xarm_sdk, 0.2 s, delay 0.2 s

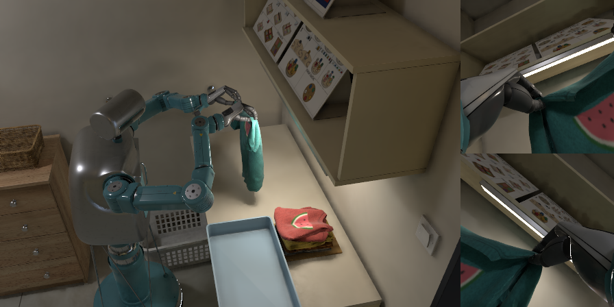R 618 -63 505, 82 14 -55, 54 9 84, 0, tips 13 37 126, 18 49 125, 5 49 126. L 609 158 451, 85 -34 -41, -48 -16 -86, 0, tips 14 -39 125, 21 -50 126, 4 -50 126. Base. Camera 270 -1426 1378, 15 79 -60, 98 -21 -3
right.set_servo_cartesian([618.2, -63.5, 504.7, 123.3, -0.4, 99.6])
right.set_gripper_position(0)
right.move_thumb(13.2, 37.5, 125.6)
right.move_index(18.3, 48.7, 124.8)
right.move_middle(4.8, 48.9, 125.7)
left.set_servo_cartesian([609.0, 157.6, 451.3, -115.4, -17.2, -103.6])
left.set_gripper_position(0)
left.move_thumb(13.8, -39.3, 125.2)
left.move_index(21.2, -50.4, 125.7)
left.move_middle(4.4, -49.8, 125.8)
base.move(0.0, 0.0, 0.0)

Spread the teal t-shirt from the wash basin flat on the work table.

right.set_servo_cartesian([615.1, -62.6, 498.1, 122.6, -0.5, 105.6])
right.move_thumb(17.4, 61.1, 116.8)
right.move_index(19.8, 36.6, 119.6)
right.move_middle(5.0, 42.8, 122.4)
left.set_servo_cartesian([610.0, 166.3, 472.3, -118.7, -7.9, -106.8])
left.set_gripper_position(1)
left.move_thumb(16.5, -60.8, 116.7)
left.move_index(19.5, -36.3, 120.2)
left.move_middle(4.8, -42.5, 122.1)
base.move(0.0, -0.1, 0.0)
